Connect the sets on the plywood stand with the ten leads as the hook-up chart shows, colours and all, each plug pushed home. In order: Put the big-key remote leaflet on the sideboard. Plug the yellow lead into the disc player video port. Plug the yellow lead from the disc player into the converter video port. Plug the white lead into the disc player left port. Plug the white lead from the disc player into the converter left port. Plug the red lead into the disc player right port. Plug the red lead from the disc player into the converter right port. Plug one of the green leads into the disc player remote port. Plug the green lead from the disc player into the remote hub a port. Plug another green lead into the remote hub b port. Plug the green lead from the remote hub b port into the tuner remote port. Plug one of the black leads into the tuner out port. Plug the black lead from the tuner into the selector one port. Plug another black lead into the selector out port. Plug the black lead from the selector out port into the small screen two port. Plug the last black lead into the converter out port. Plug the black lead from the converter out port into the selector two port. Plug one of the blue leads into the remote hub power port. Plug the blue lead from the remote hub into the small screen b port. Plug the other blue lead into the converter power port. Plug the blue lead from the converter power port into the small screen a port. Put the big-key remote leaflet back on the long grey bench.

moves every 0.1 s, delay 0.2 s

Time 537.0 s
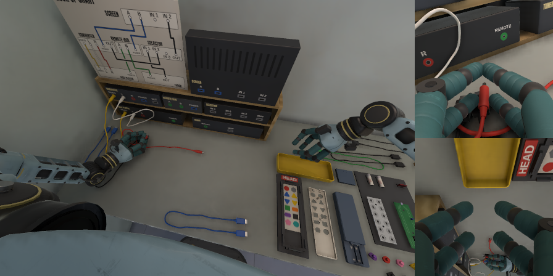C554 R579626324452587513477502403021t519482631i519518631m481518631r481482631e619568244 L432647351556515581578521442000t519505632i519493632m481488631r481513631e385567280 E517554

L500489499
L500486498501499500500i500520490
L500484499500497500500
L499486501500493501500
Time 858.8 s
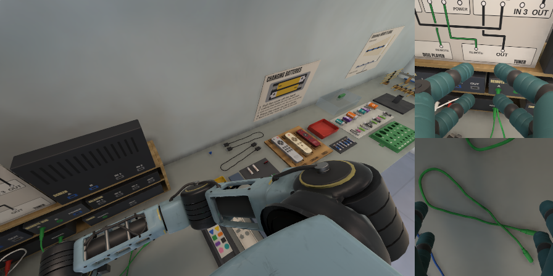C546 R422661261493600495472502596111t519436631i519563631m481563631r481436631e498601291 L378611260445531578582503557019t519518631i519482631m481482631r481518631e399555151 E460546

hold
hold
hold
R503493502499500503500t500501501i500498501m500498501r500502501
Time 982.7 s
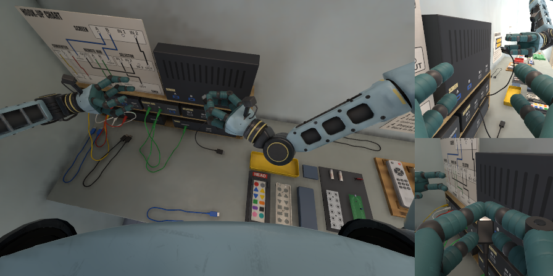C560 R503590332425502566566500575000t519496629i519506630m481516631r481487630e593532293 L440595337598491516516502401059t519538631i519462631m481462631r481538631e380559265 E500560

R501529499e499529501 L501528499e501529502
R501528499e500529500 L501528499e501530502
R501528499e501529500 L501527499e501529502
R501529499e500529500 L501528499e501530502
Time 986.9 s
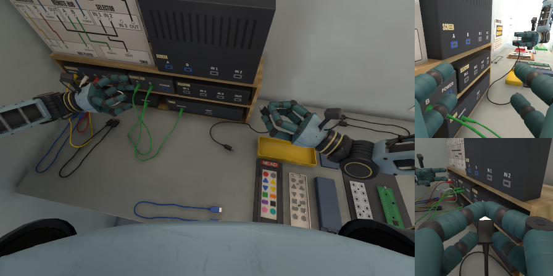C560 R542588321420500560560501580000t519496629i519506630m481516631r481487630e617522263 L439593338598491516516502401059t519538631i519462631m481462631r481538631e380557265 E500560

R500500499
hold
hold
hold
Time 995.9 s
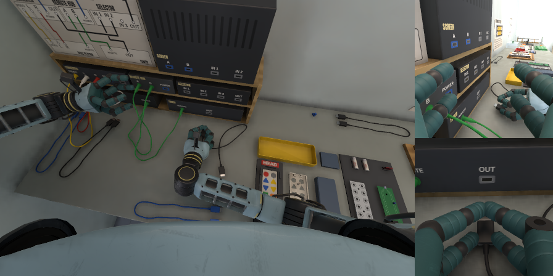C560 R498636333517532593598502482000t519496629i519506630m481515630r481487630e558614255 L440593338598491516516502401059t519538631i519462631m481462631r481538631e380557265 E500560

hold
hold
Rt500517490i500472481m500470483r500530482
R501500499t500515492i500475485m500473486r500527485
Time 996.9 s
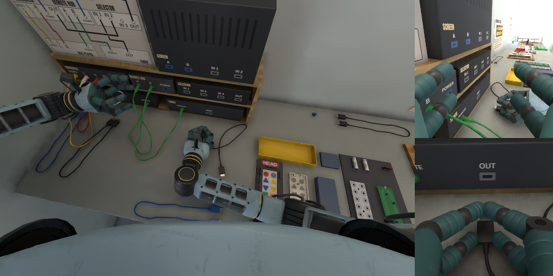C560 R498637333517532593598502482000t519491630i519508629m481516631r481485631e557614255 L440593338598491516516502401059t519538631i519462631m481462631r481538631e380557265 E500560

R501501499r500497501
hold
Rr500499501
Rm500503500
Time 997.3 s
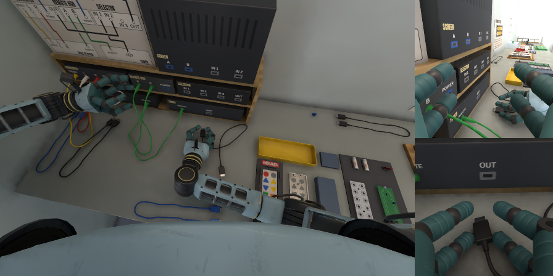C560 R497637333517532593598502482019t519482631i519517631m481517631r481481631e557614255 L440593338598491516516502401059t519538631i519462631m481462631r481538631e380557265 E500560

Rr500501500
hold
Rt500506500i500495501m500496501r500506500
Ri500495501
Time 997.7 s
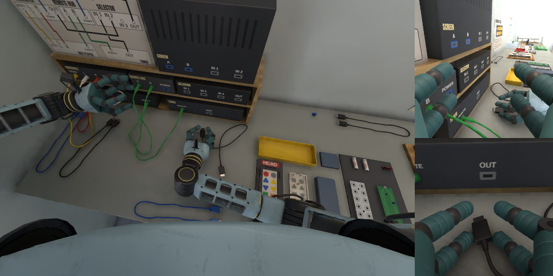C560 R497637333517532593598502482020t519482631i519518631m481517631r481481631e557614255 L440593338598491516516502401059t519538631i519462631m481462631r481538631e380557265 E500560

Rt500506499i500495500m500496500
Rt500506499i500494499m500500499r500501499
Rt500505500i500494499
Rt500504501i500494500
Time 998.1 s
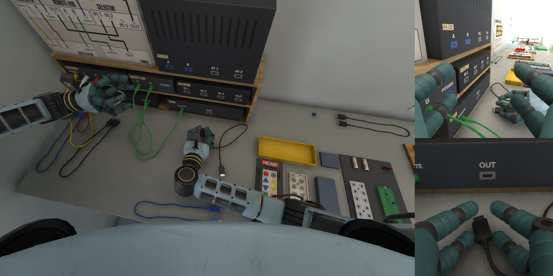C560 R497637333517532593598502482009t519488631i519513632m481517632r481482632e557614256 L440593338598491516516502401059t519538631i519462631m481462631r481538631e380557265 E500560

R501500500t500504500i500495500
Rt500504500i500496500
Rt500503498i500496498m500495499r500507498
R501501499t500507496i500489494m500488496r500513495
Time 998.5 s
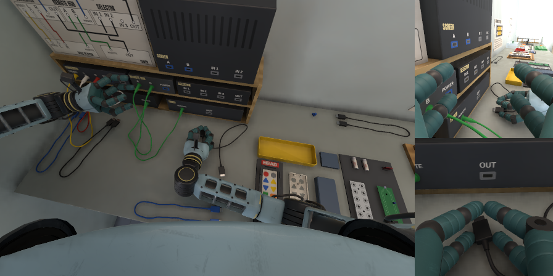C560 R497637333517532593598502482000t519493632i519508631m481517631r481482631e557614255 L440593338598491516516502401059t519538631i519462631m481462631r481538631e380557265 E500560

Rt500511494i500483490m500481493r500520492
Rt500511494i500483490m500481492r500520492
Rm500481492
Rr500518492
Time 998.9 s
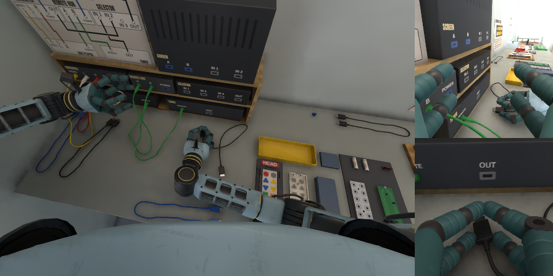C560 R497637333517532593598502482000t519495630i519506630m481516631r481485631e557614255 L440593338598491516516502401059t519538631i519462631m481462631r481538631e380557265 E500560

hold
hold
R501500499
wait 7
Rt500510495i500484491
Rt500503497i500492495m500487495r500512495
Rt500492500i500506500m500497499r500501499
Rt500485501i500514501m500504500r500495500
Ri500514502r500495501
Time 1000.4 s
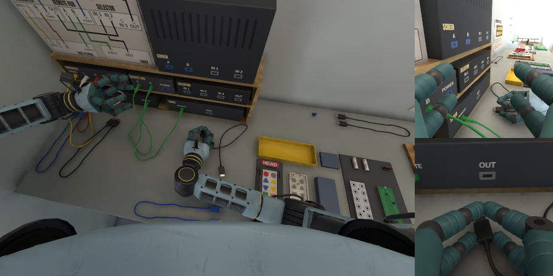C560 R498637333517532593598502482000t519493630i519506629m481516631r481484631e557614255 L440593338598491516516502401059t519538631i519462631m481462631r481538631e380557265 E500560

Rm500505500r500495500
hold
Rm500504501
Rm500504501
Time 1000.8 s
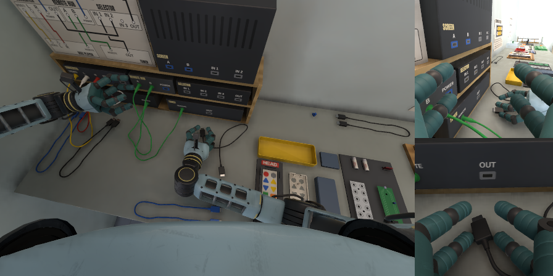C560 R498637333517532593598502482023t519480631i519519631m481519630r481480631e557614255 L440593338598491516516502401059t519538631i519462631m481462631r481538631e380557265 E500560

Rr500498501
Rr500499501
hold
Rm500504501
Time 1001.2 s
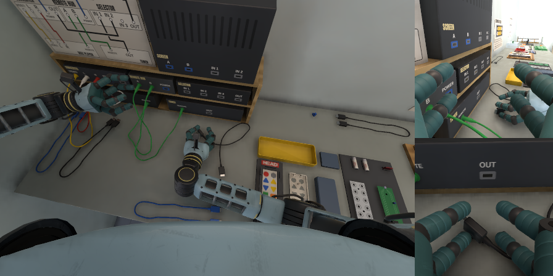C560 R498637333517532593598502482024t519480631i519520631m481520630r481478631e557614255 L440593338598491516516502401059t519538631i519462631m481462631r481538631e380557265 E500560

Rr500501500
hold
R501500499m500503502
R501500499500498500500
R502501499500496500500m500502501r500501500
R503500500500494500500
R503500500500492500500
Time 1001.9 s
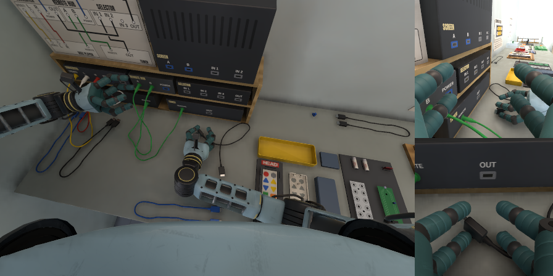C560 R497637332516532593598502482024t519480631i519520631m481522632r481478631e558614255 L440593338598491516516502401059t519538631i519462631m481462631r481538631e380557265 E500560

R503500501500491500500
R502500501500490500500m500501500
R502500500500490500500
R502500500500490500500r500501499
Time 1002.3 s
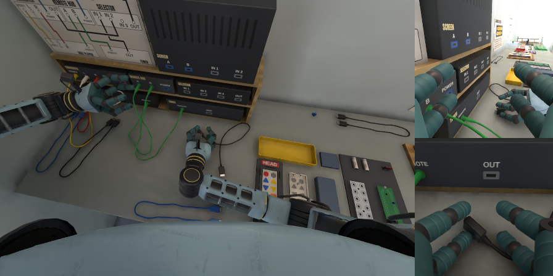C560 R498637333508533594600501491024t519480631i519520631m481522632r481479631e563614255 L440593338598491516516502401059t519538631i519462631m481462631r481538631e380557265 E500560

R502499499501491500500
R501499499501493500500m500499500
R501499499
hold
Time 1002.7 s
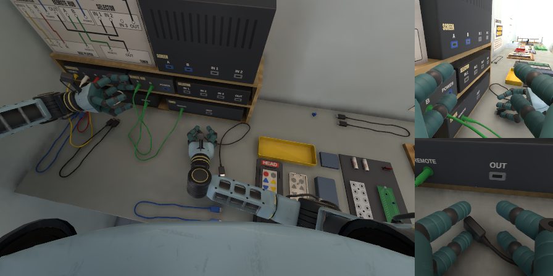C560 R497637333500533595600501500024t519480631i519520631m481522631r481479631e567614255 L440593338598491516516502401059t519538631i519462631m481462631r481538631e380557265 E500560

R501499499500499500500r500500501
hold
hold
hold
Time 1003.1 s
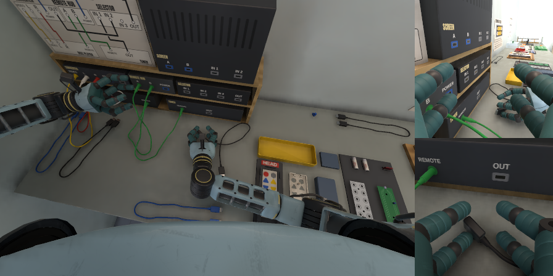C560 R497637333496532595600501504024t519480631i519520631m481521631r481480631e569613255 L440593338598491516516502401059t519538631i519462631m481462631r481538631e380557265 E500560

hold
hold
hold
R500496499t500497500i500503500m500502500r500497500
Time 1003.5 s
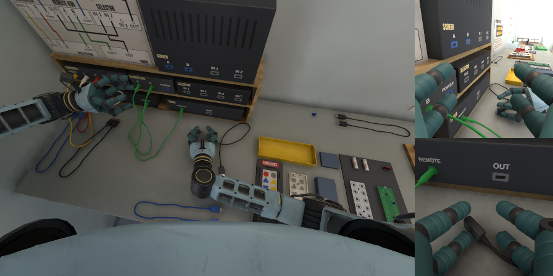C560 R497637333496532595600501504024t519480631i519520631m481521631r481480631e569613255 L440593338598491516516502401059t519538631i519462631m481462631r481538631e380557265 E500560

R499492499t500495500i500506500m500504500r500495500
R499487497500497500500m500504500
R499485495500493500500
R501484494500488500500
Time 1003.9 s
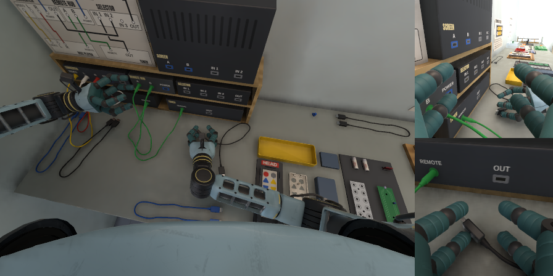C560 R497635333495532594600501505033t519476631i519524631m481524631r481476632e569613255 L440593338598491516516502401059t519538631i519462631m481462631r481538631e380557265 E500560

R502485493501485500500e529492506
R504486493501484500500e533489507
R506487493501483500500
R508489494500483500500
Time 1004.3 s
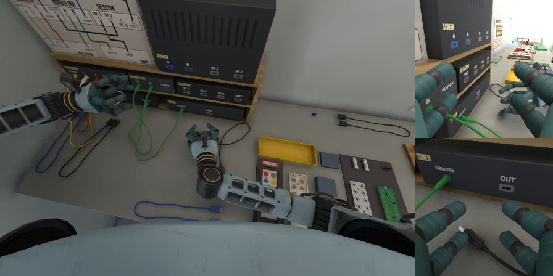C560 R497631331484532593599501517035t519475631i519526631m481525631r481475632e575612256 L440593338598491516516502401059t519538631i519462631m481462631r481538631e380557265 E500560

R511491494500483500500
R511492495500485500500
R511494496500488500500
R507496497500492501500
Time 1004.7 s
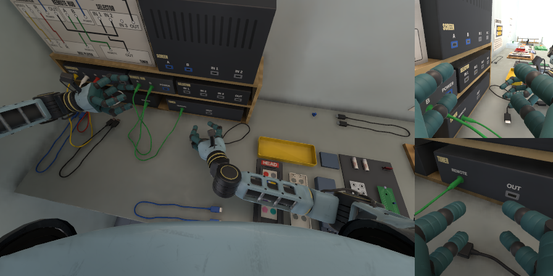C560 R498627330467532589594501534035t519475631i519526631m481525631r481475632e586608258 L440593338598491516516502401059t519538631i519462631m481462631r481538631e380557265 E500560

hold
hold
hold
hold
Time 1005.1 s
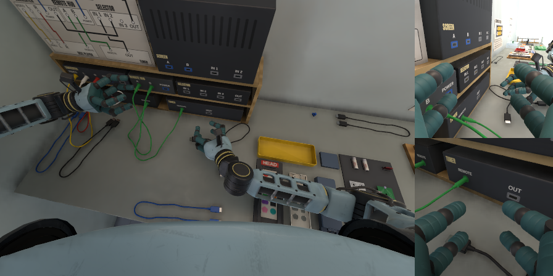C560 R500626329459532585590501543035t519475631i519526631m481525631r481475632e593604258 L439593338598491516516502401059t519538631i519462631m481462631r481538631e380557265 E500560

R501500500500496500500i500499500
R501501500500492500500t500501500m500499500r500501500
R500502500500487500500
R500502500500482500500i500498499m500498499r500502499
R499502501500479500500i500499500m500499500r500501500
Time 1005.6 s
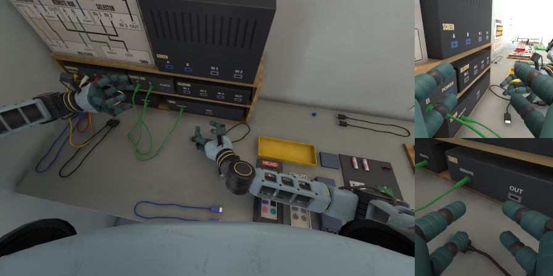C560 R500626329455532583588501547034t519475631i519525631m481525631r481475632e596602259 L440593338598491516516502401059t519538631i519462631m481462631r481538631e380557265 E500560

R499502501500477500500t500501500i500498500m500498500r500502500
R499502501500477500500i500499500m500499500r500501500
R498502501500477500500m500499500r500501500e516474518
R498503501500477500500t500501500i500499500e513472522
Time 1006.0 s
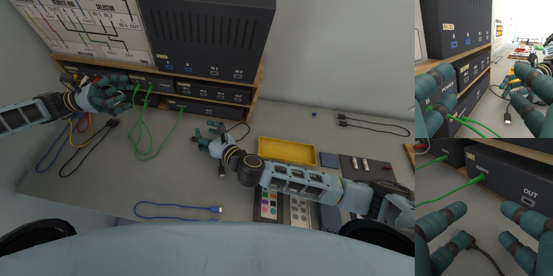C560 R498627330440532573578501563032t519476631i519524631m481524631r481476631e601597261 L440593338598491516516502401059t519538631i519462631m481462631r481538631e380557265 E500560

R498503501500476500500m500499500r500501500e510472524
R499503501500476500500t500504499i500494498m500494498r500507498e506473524
R499503501500476500500t500501500i500499500m500499500r500501500e503476523
R499503501500477500500t500503500i500494499m500494499r500506499e499480521
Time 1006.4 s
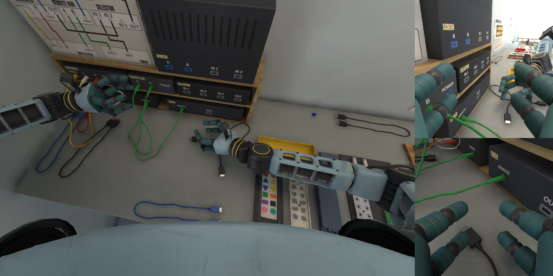C560 R496628330424532556559501581030t519477631i519523631m481523631r481477631e605589267 L440593338598491516516502401059t519538631i519462631m481462631r481538631e380557265 E500560

R499503501499477500500t500499500i500501500m500501500r500499500e496487518
R498503501499477500500t500500501i500501501m500501501e492493516
R498504501499476499500i500501501m500502501r500498501e489499514
R499504501500476499500e486504512
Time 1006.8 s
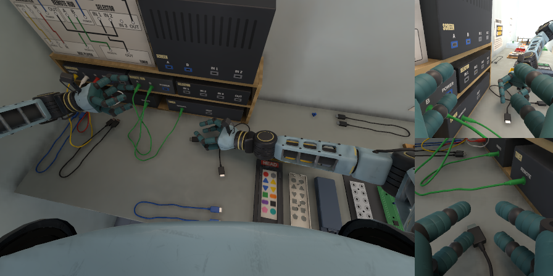C560 R494629330411531532534501594024t519479631i519519630m481519630r481481630e605582275 L439593337598491516516502401059t519538631i519462631m481462631r481538631e380557265 E500560

R499504501500477499500t500502499i500499500m500498500r500501500e483507512
R499503501500481500500t500501499m500499500r500501500e483508510
R499502500500485500500r500501500e485507509
R499501500500490500500m500501500r500499500
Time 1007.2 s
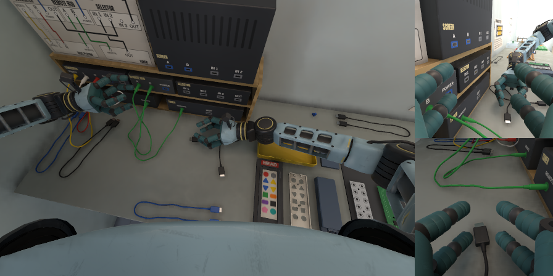C560 R493630330406532511512501599025t519479631i519520631m481520631r481480631e602583277 L440593337598491516516502401059t519538631i519462631m481462631r481538631e380557265 E500560

Rr500499500
hold
R501500499
hold
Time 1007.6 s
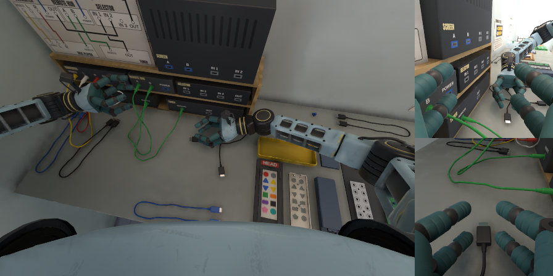C560 R492631329405532498498501600024t519480631i519520631m481520631r481480631e598585279 L440593337598491516516502401059t519538631i519462631m481462631r481538631e380557265 E500560

hold
R500500499
R499500499
R498501499
R497502499
R496504499
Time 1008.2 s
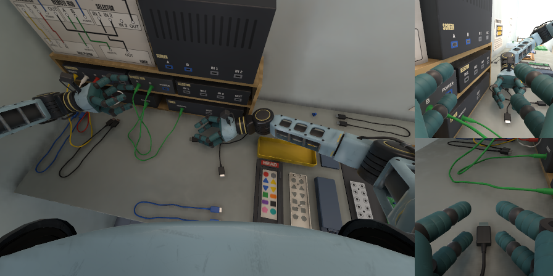C560 R492631329405532497498501600024t519480631i519520631m481520631r481480631e598585280 L439593337598491516516502401059t519538631i519462631m481462631r481538631e380557265 E500560

R496505498500499500500
R496505498
R498506498
R499506499
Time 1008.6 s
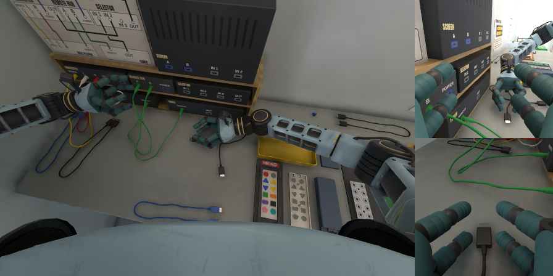C560 R490633329405532497497501600024t519480631i519520631m481520631r481480631e597586280 L440593337598491516516502401059t519538631i519462631m481462631r481538631e380557265 E500560

R499506500
R499505500
hold
hold
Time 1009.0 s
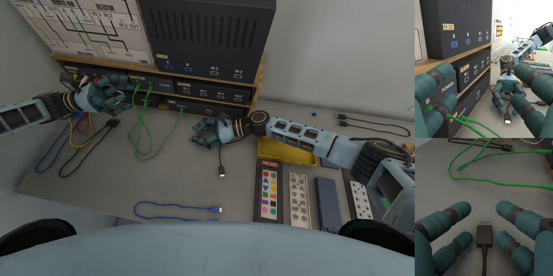C560 R489635329405532496497501600024t519480631i519520631m481520631r481480631e595587280 L440593337598491516516502401059t519538631i519462631m481462631r481538631e380557265 E500560

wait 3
R500500499
R500501498
R500502498
R500502499
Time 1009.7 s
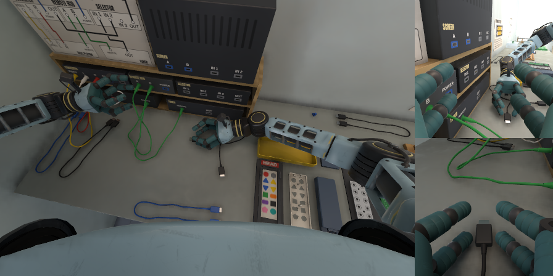C560 R489636329405532497497501600024t519480631i519520631m481520631r481480631e595588280 L439593337598491516516502401059t519538631i519462631m481462631r481538631e380557265 E500560

hold
R500501499t500504500i500495500m500495500r500505500
hold
Rt500504500i500495500m500495500r500505500
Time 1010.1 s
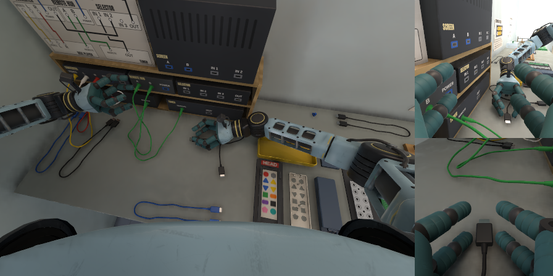C560 R489636329405532497497501600024t519480631i519520631m481520631r481480631e594588280 L440593337598491516516502401059t519538631i519462631m481462631r481538631e380557265 E500560

Rt500504500i500495500r500505500
Rt500504501i500495500m500500499r500500499
Rt500504500i500495500m500500499r500500499
Rt500505500i500495500
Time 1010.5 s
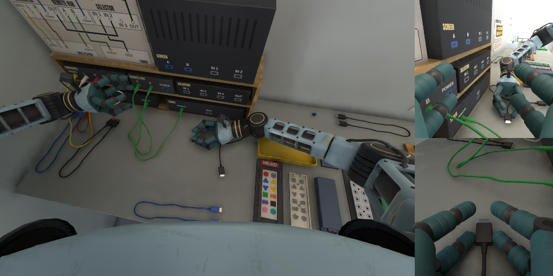C560 R489637329405532497497501600012t519485631i519514631m481517632r481484632e594588280 L439593337598491516516502401059t519538631i519462631m481462631r481538631e380557265 E500560

Rt500505500i500495500
Rt500505500i500495500r500499500
Rt500505500i500496500
Rt500501499i500497499m500497499r500503499
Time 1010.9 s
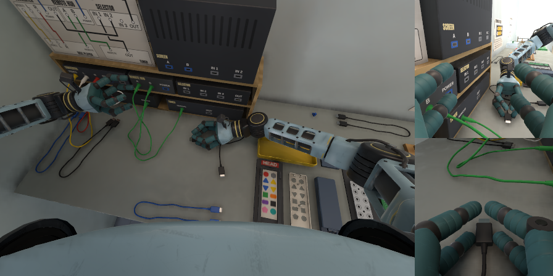C560 R489637329405532497497501600000t519491631i519508631m481518631r481483631e594588280 L440593337598491516516502401059t519538631i519462631m481462631r481538631e380557265 E500560

R501500499t500505497i500492495m500491497r500510497
Rt500509495i500485492m500484494r500517494
R501501499t500511494i500483490m500481492r500519492
hold
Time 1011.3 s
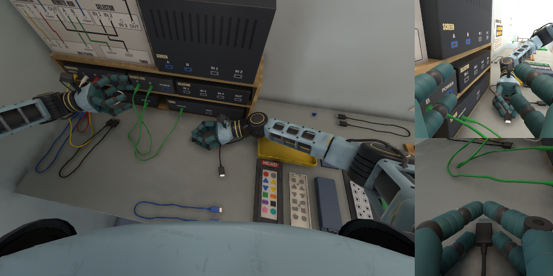C560 R489637329405532497497501600000t519494630i519505630m481516630r481484630e594588280 L440593337598491516516502401059t519538631i519462631m481462631r481538631e380557265 E500560

hold
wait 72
R502493499t500513494i500480488m500478490r500522490
R502486498500501500500t500513493i500478487m500477489r500523489
R502482498500505500500t500514493
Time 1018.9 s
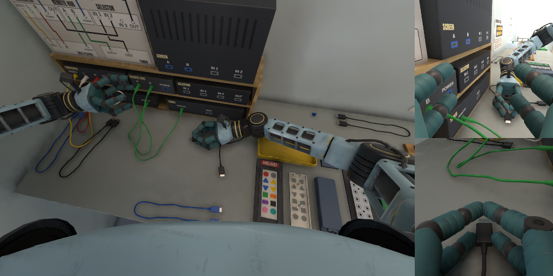C560 R489637329405532497497501600000t519494630i519505630m481515630r481485630e594588280 L440593337598491516516502401059t519538631i519462631m481462631r481538631e380557265 E500560

R501483498500509500500m500477489
R500485498500514501500
R501488499500517501500
R502490500500519501500
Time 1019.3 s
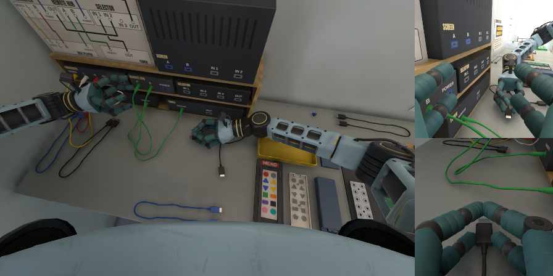C560 R489632329406533502503501600000t519494630i519505630m481515630r481485630e597586279 L439593337598491516516502401059t519538631i519462631m481462631r481538631e380557265 E500560

R503491500500520501500
R503492501500521501500
R504493501500521501500
R504494501501521501500
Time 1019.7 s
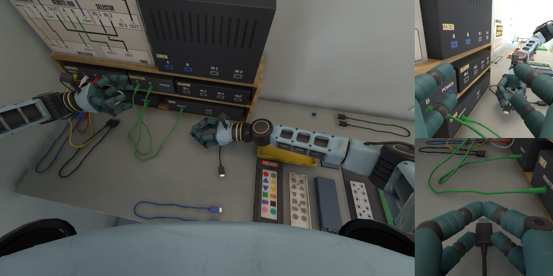C560 R490629330408532522524501597000t519494630i519505630m481515630r481485630e602584277 L439593337598491516516502401059t519538631i519462631m481462631r481538631e380557265 E500560

R505494502501521501500e502492505
R505496502500521501500
R505498502500521501500
R504499502500521500500
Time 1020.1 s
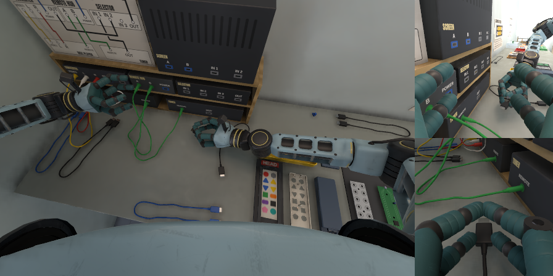C560 R492627332415531543545501589000t519494630i519505630m481515630r481485630e604580278 L440593337598491516516502401059t519538631i519462631m481462631r481538631e380557265 E500560

R504500501500521500500
R504499501500521500500
R504499501500521500500
R505500500500521500500
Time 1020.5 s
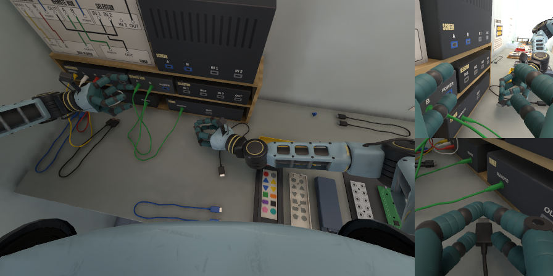C560 R494626333429531563567502574000t519494630i519505630m481515630r481485630e602582279 L440593337598491516516502401059t519538631i519462631m481462631r481538631e380557265 E500560

R505501500500521500500
R505500500500521500500
R504500501501522500500
R503500501501522500500
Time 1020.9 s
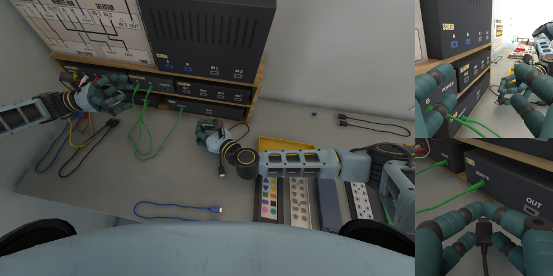C560 R496626334445531578582502557000t519494630i519505630m481515630r481485630e597587278 L440593337598491516516502401059t519538631i519462631m481462631r481538631e380557265 E500560

R503500501500522500500
R503499502500521500500e472517501
R504500502500521500500e471516501
R503501503500521500500e469516501
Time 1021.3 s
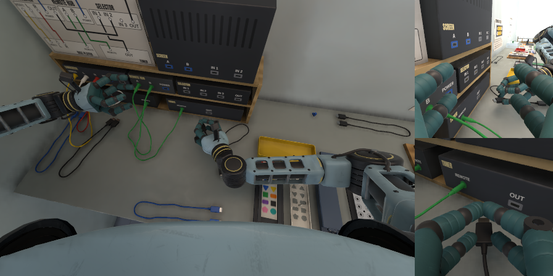C560 R498627335465531588593502537000t519494630i519505630m481515630r481485630e590593278 L440593337598491516516502401059t519538631i519462631m481462631r481538631e380557265 E500560

R502501504500521500500e467516500
R502500507500521500500e465515500
R503501511500521500500
R504502517499522500500e464514497
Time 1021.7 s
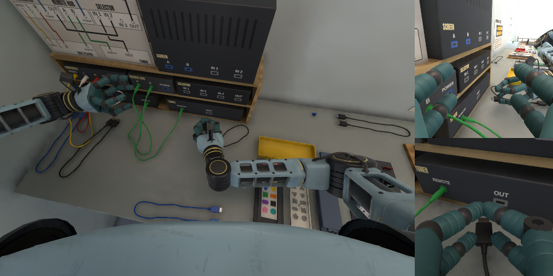C560 R500627336483531594598502517000t519494630i519505630m481515630r481485630e583597278 L440593337598491516516502401059t519538631i519462631m481462631r481538631e380557265 E500560

R504503521499521500500e464514494
R504503521499518500500e467512493
R503503518499514500500e473509494
R503502511499509500500e482506496
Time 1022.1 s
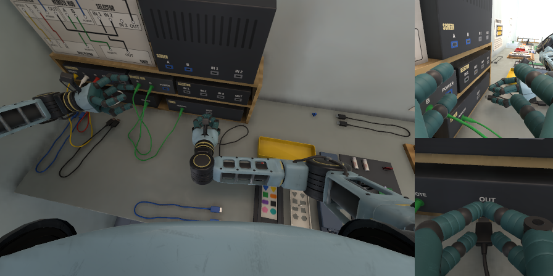C560 R502628342508532595600501492000t519494630i519505630m481515630r481485630e570603277 L440593337598491516516502401059t519538631i519462631m481462631r481538631e380557265 E500560

hold
hold
R501500500
hold
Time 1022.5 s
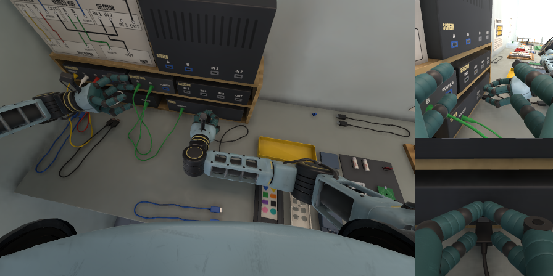C560 R502629345515533593599501484000t519494630i519505630m481515630r481485630e566604276 L440593337598491516516502401059t519538631i519462631m481462631r481538631e380557265 E500560

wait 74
R502499501
R502499502e498503495
R502499502e498505493
R502499501e498505492
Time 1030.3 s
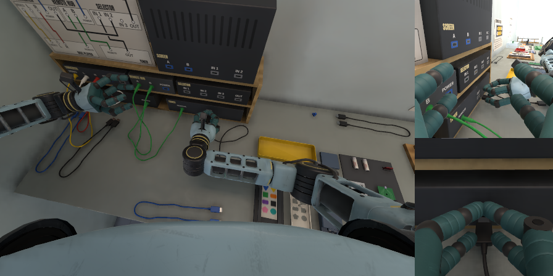C560 R502629345515533593599501484000t519494630i519505630m481515630r481485630e565604276 L440593337598491516516502401059t519538631i519462631m481462631r481538631e380557265 E500560

R502499501
hold
hold
hold
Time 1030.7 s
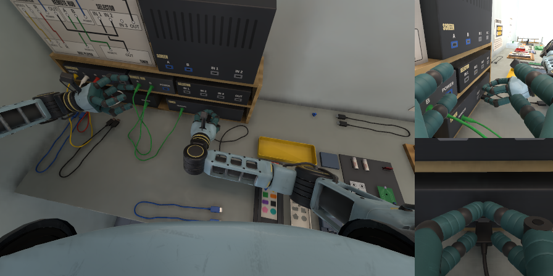C560 R503629346515533593599501484000t519494630i519505630m481515630r481485630e565606273 L440593337598491516516502401059t519538631i519462631m481462631r481538631e380557265 E500560

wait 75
R501500499
R500501500
hold
R499501500
hold
hold
